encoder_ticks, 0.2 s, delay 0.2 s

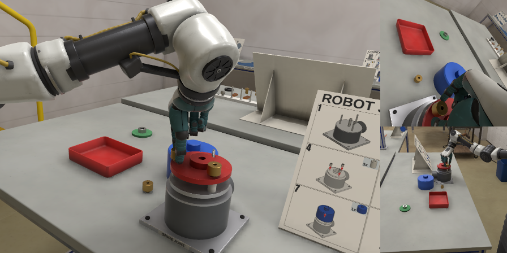R joints 61 50 46 63 -101 -70, 496 -584 153, 1 0 -100, 70 71 0, 18, tips 16 24 124, 15 70 126, 6 43 71, -10 41 63, -21 39 57. Torso joints 335. Base. Camera 79 -900 387, 77 54 -33, 60 -80 8
2739,2620,2567,2766,894,1253,18,16,24,124,15,70,126,6,43,71,-10,41,63,-21,39,57,335,0,0,2048

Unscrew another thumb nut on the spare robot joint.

2464,2724,2883,2855,1104,1695,18,15,24,124,15,70,126,6,43,74,-10,41,66,-21,39,60,335,0,0,2048
